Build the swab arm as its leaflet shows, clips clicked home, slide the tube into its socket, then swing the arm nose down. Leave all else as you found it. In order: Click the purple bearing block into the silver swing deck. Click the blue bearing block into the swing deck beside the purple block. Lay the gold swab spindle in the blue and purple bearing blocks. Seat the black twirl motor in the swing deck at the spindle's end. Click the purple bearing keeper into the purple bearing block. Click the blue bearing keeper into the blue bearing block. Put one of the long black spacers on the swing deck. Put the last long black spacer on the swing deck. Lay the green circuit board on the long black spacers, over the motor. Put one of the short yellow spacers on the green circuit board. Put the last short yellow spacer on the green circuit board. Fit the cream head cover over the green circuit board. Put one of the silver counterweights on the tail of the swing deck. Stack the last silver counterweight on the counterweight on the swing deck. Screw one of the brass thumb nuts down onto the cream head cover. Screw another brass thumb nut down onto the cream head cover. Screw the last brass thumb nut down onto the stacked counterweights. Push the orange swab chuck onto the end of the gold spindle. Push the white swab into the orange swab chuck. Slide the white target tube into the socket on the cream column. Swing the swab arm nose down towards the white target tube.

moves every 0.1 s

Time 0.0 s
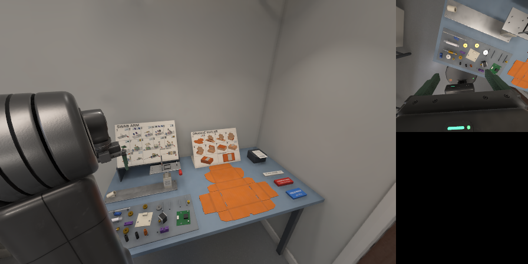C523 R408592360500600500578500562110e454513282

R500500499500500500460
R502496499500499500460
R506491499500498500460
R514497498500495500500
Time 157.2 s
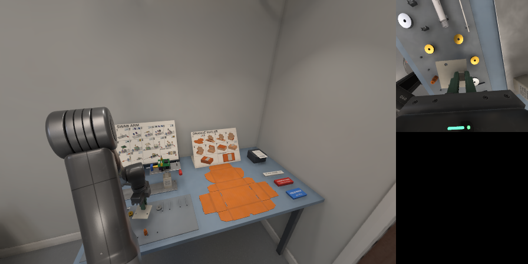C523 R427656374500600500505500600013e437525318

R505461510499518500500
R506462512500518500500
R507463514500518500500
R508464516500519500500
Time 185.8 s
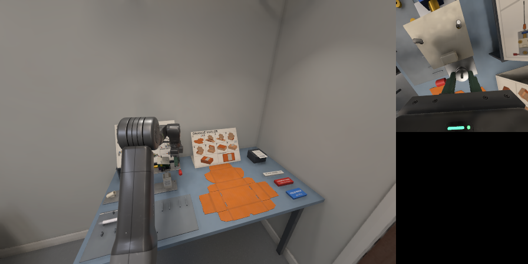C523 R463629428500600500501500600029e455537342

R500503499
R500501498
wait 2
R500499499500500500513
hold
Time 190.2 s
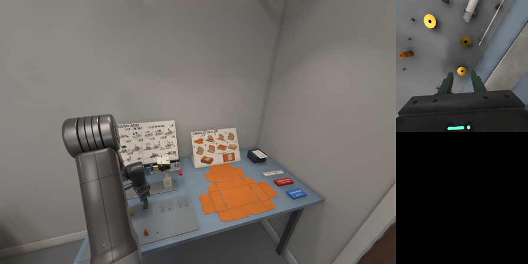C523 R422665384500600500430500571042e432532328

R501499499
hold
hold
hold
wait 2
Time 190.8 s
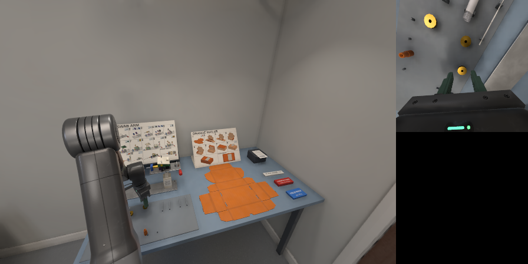C523 R422665383500600500430500571042e432532328

R500506499
R500512499
R500515500
R501513499
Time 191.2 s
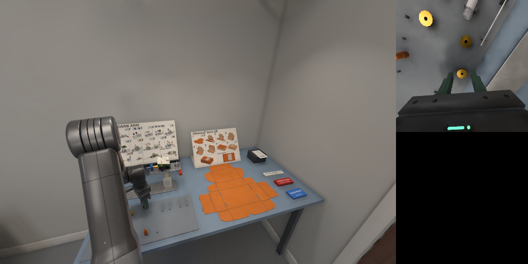C523 R422670384500600500430501571042e431534331

R501510499
R500506499
R500503500
hold
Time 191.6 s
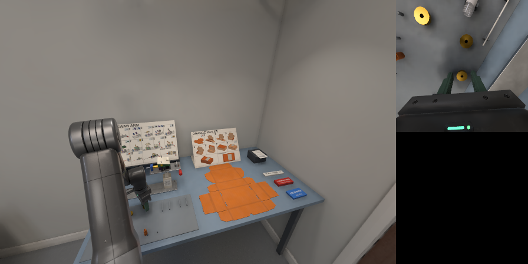C523 R422672384500600500430500571042e430536333

hold
R500499499
R500499499500500501460
R500499499500500501460
R500499499500500500460
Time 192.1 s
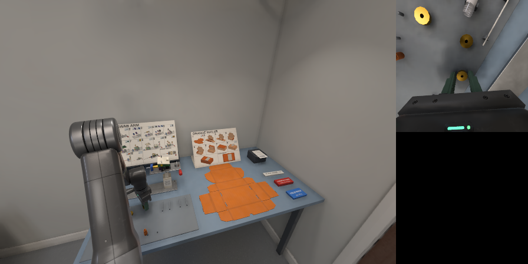C523 R422672384500600500430500571024e430536333

R500499499500500500471
hold
hold
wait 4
R500492499
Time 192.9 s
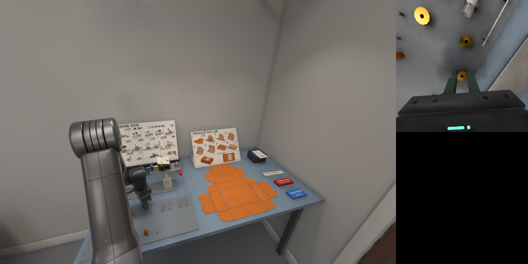C523 R422672384500600500430500571023e430536333

R500483499
R501472497
R503464495500499499500
R506454495500498499500
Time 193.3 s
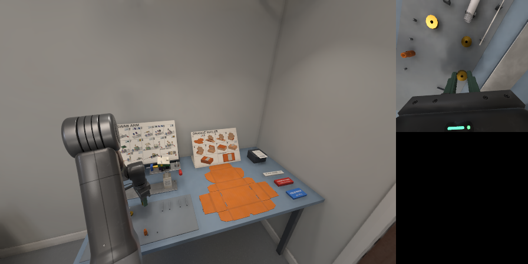C523 R422662383500600500430500571023e434530326

R508449497500496500500
R511447504500495500500
R514449512500495500500
R515452521500495500500
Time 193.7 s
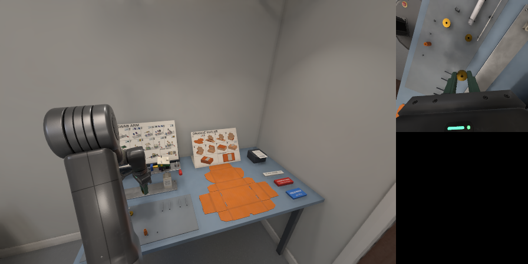C523 R427640385500600500425500566023e442522315

R515455527500495500500
R515458532500495500500
R515461536500495500500
R515465539500495500500
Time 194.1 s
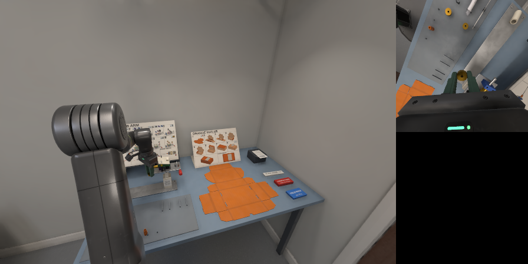C523 R433622398500600500420500560023e446522316

R514469542500495500500
R513475545500495499500
R511480545500495499500
R508489541501495500500
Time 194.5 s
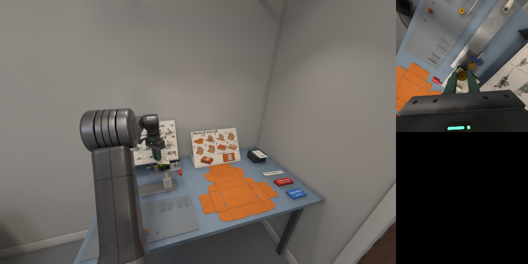C523 R439610417500600499416501554023e446529328

R505496534
R501502524501498500500
R499505515
R498503507
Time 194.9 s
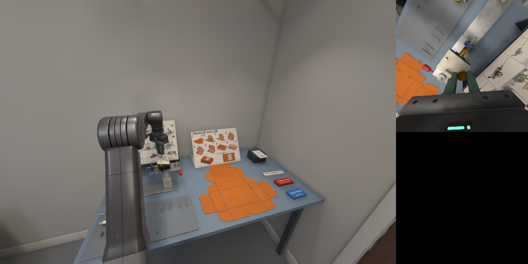C523 R440611429500600500414500551023e445535337

hold
hold
R500499498
hold
hold
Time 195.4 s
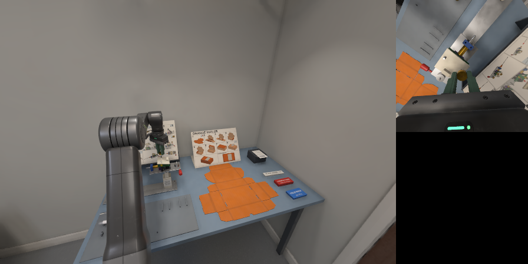C523 R440611429500600500414500551023e445536338

hold
R500501499
R500504499
R500506499
R500505499
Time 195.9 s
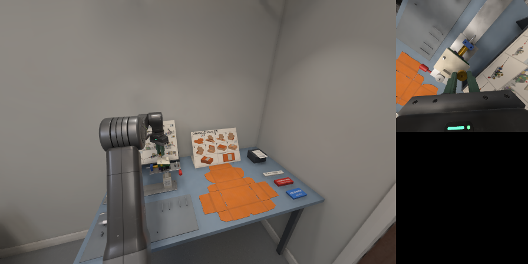C523 R440613430500600500414500551023e445536338

R500505498
R500505498
R500506499
R500504499
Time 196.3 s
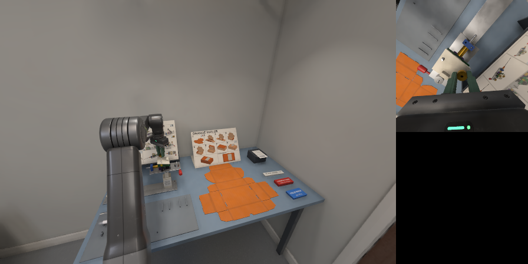C523 R440616429500600500414500551023e445536339

hold
hold
R500499499500500500500
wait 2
R500499499500522500500
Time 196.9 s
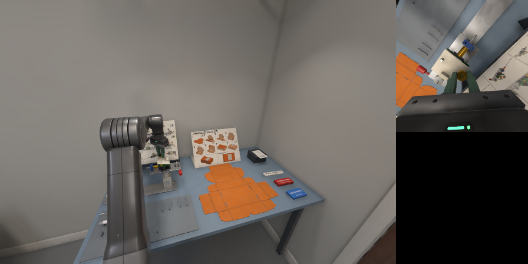C523 R439616430500600500414500551023e445537339

R500499499500545500500
R500499499500554500500
R500499499500554500500
R500499499500554500500
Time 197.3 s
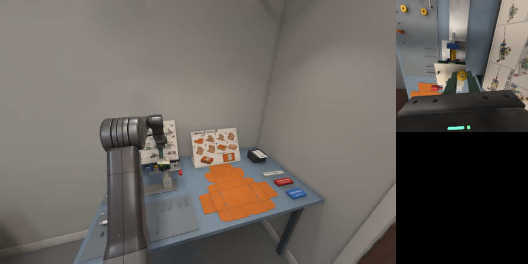C523 R440616429500600500469500595023e445536339

R500499499500555500500
R500499499500555500500
R500499499500554500500
R500499499500554500500
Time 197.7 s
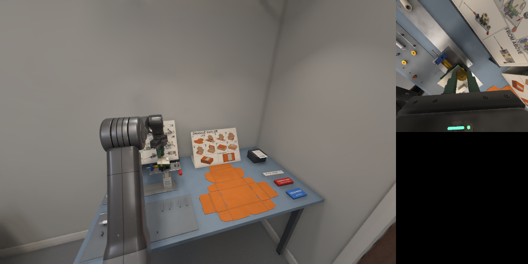C523 R440616429500600500547500588023e445536339

R500499500500555500500
R500499500500555500500
R500499500500554500500
R500499500500554500500
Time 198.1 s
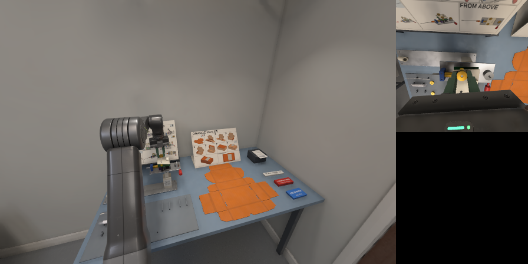C523 R439616429500600499596500528023e445537340

R501499500501555500500
R501499500501555500500
R501499500500555500500
R501499500500555500500
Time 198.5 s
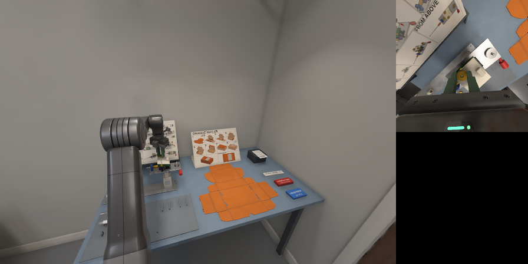C523 R439616429500600499587500450023e445537340

R501499500501554500500
R501499500501554499500
R501499500500555499500
R501499500500555500500
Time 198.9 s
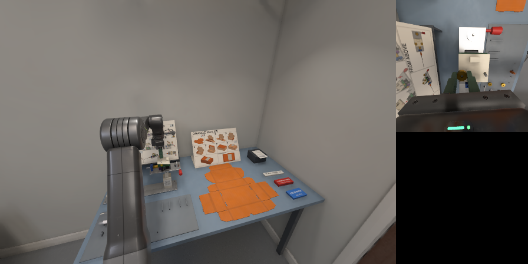C523 R439616429500600500524500403023e445537339

R501499499500555500500
R501499499500554500500
R501499499500554500500
R501499499500555499500
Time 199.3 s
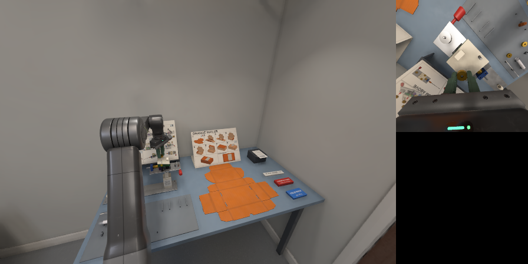C523 R439616429499600500447500415023e445537339

R501499499500551499500
R501499499500532500500
R501499499500512500500
hold
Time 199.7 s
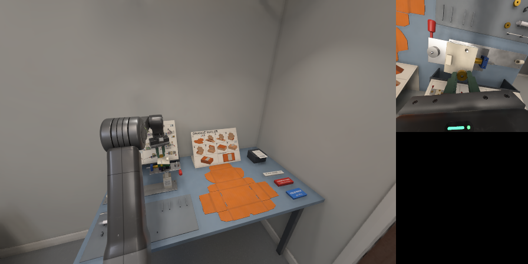C523 R439616429500600500413500450023e445537339

hold
R501499499500500500510
R501499499500500500508
hold
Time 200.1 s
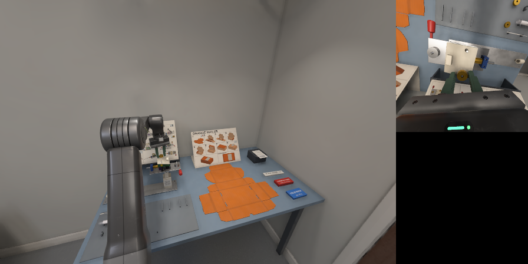C523 R440616430500600500413500451033e445537339

hold
R500499498500495500500
R499499498500476500500
R499499498500456500500
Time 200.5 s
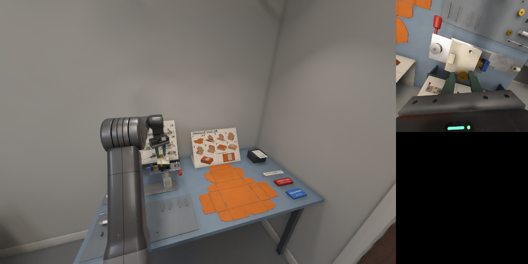C523 R440616429500600500427499432031e445537339

R500499499501446500500
R500499499501444500500
R500499498500443500500
R500499498500443500500
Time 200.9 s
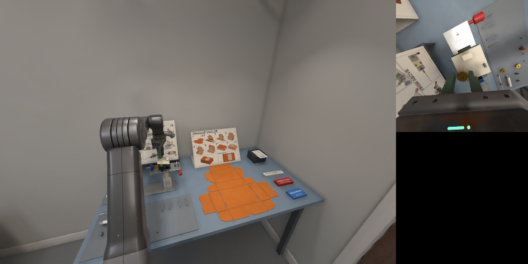C523 R440616429500600500501500400031e445537339

R500499499500443500500
R500499499500444500500
R499499499500444500500
R500499498500443500500
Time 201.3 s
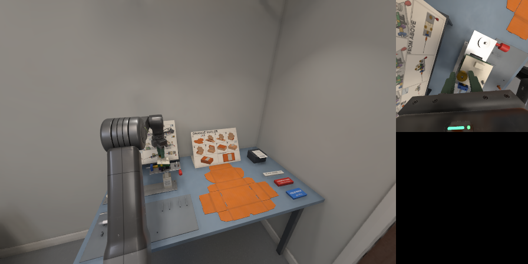C523 R440616430500600500574500433031e445537339

R500499498500443500500
R500499499500444500500
R500499499500444500500
R500499499501443500500
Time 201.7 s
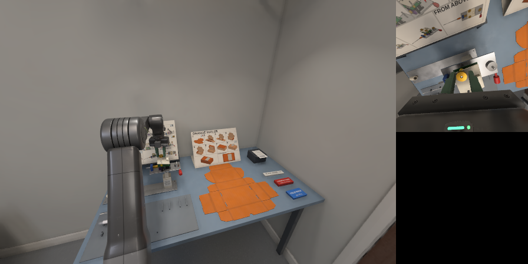C523 R440617430500600500599500510031e445537339

R500499498501443500500
R500499498500444500500
R499499499500444500500
R500499499500443500500
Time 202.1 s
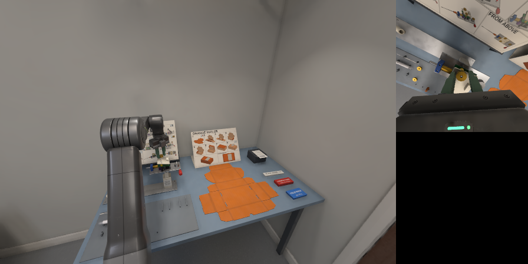C523 R440617430500600500559500581031e445537339

R500499498500443500500
R500499498500444500500
R500499499500444500500
R500499499501443500500
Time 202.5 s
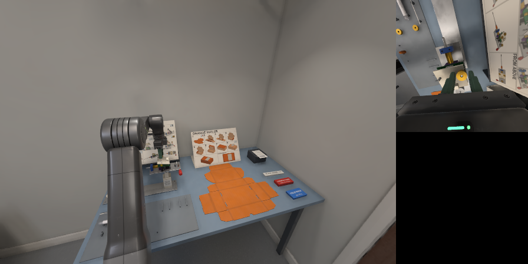C523 R440616430500600499480501598031e445537339

R500499499501443500500
R500499498500444500500
R499499498500444500500
R499499499500447500500
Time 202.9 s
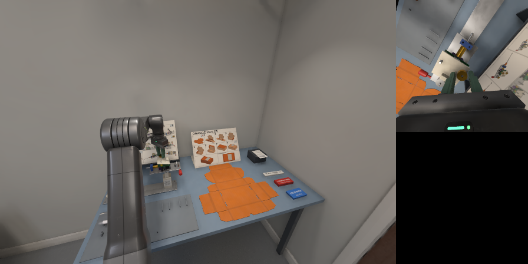C523 R440617429500600500414500552031e445537339

R500499499501466500500
hold
R500499498500498500500
hold
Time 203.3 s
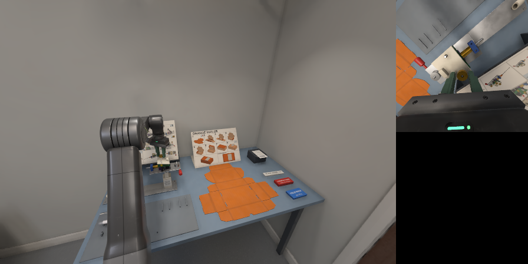C523 R440617429500600500406500533031e445537339

hold
hold
hold
R500499499500500500469
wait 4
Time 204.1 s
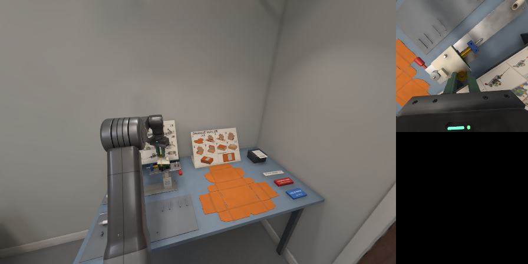C523 R440617430500600500406500533024e445537339

hold
R500499498500512500500
R500499498500532500500
R500499498500547500500
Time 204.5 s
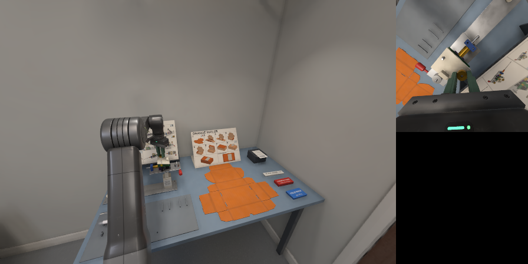C523 R440617430500600500415500552023e445537339

R500499498500552500500
R500499498500553500500
R500499499500553500500
R500499499500552500500
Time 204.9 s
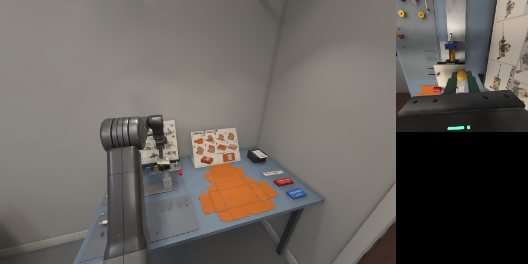C523 R440617429500600500476500597023e445537339

R500499499500552500500
R499499499500553500500
R499499499500553500500
R500499500500552500500
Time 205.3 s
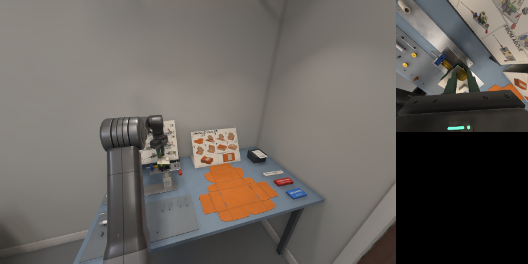C523 R440617429500600500550500586023e445536339

R500499500500552500500
R500499500500553500500
R500499500500553500500
R500499500500553500500
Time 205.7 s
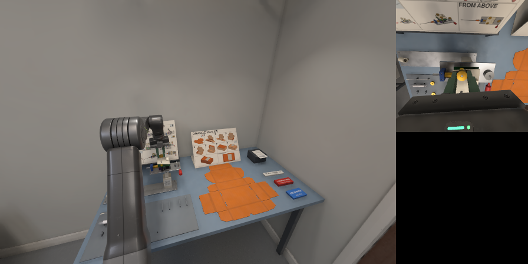C523 R440617429500600500596500527023e445536339

R500499500500553500500
R501499500500552500500
R501499500500552500500
R501499500500553500500
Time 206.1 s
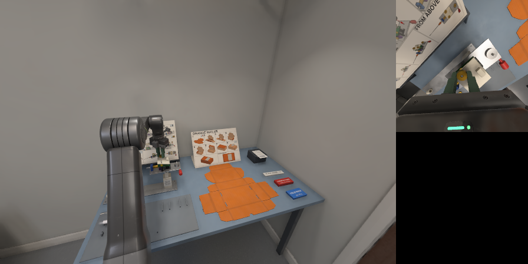C523 R439617429500600500588500452023e445537339

R501499500500553500500
R501499500500553500500
R502499500500552500500
R502499500500552499500
